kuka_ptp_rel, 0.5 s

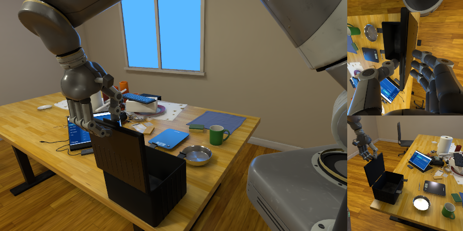R joints -41 33 34 86 -63 93 -78, 373 478 369, 22 -23 -95, -65 69 -32, 31, tips 0 -28 176, 30 26 178, 0 26 178, -30 26 178. Torso joints 811. Camera -173 382 585, 92 -16 -37, -19 -98 -4

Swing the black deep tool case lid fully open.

PTP_REL {A1 -5.15, A2 2.26, A3 -2.17, A4 -2.17, A5 -4.67, A6 4.24, A7 1.32}
GRIP(46.1)
SET_thumb({thumb_x 0.0, thumb_y -6.6, thumb_z 0.1})
SET_index({index_x 0.0, index_y 7.9, index_z 0.4})
SET_middle({middle_x 0.0, middle_y 8.0, middle_z 0.4})
SET_ring({ring_x 0.0, ring_y 7.4, ring_z 0.2})
